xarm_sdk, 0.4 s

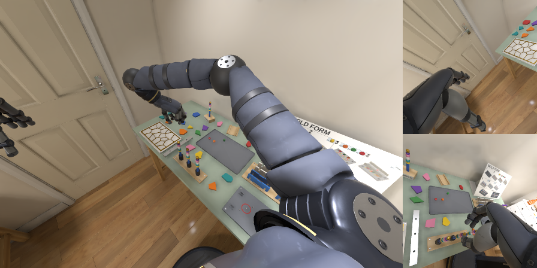R 591 -184 293, 0 0 -100, -39 -92 0, 26, tips 15 26 124, 24 67 125, 6 67 125, -10 40 66, -22 39 60. L 549 217 439, 0 0 -100, -100 0 0, 96, tips 15 12 123, 21 -106 124, 4 -106 125, -13 -107 122, -28 -104 102. Base. Head -31 44. Camera 121 -42 665, 62 -37 -69, -51 -86 0
right.set_servo_cartesian([591.4, -183.8, 292.5, 179.9, 0.2, -22.9])
right.set_gripper_position(227)
right.move_thumb(15.5, 26.5, 124.3)
right.move_index(23.7, 67.2, 125.1)
right.move_middle(6.4, 67.0, 125.0)
right.move_ring(-9.7, 40.2, 66.0)
right.move_little(-21.5, 38.9, 59.6)
left.set_servo_cartesian([548.8, 216.7, 438.7, 179.9, 0.0, -89.9])
left.set_gripper_position(850)
left.move_thumb(15.1, 12.0, 123.1)
left.move_index(21.1, -105.7, 124.2)
left.move_middle(4.0, -106.2, 125.3)
left.move_ring(-12.6, -106.9, 121.5)
left.move_little(-28.1, -104.4, 102.2)
base.move(0.0, 0.0, 0.0)
head.move(-30.8, 43.5)

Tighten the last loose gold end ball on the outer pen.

finish()
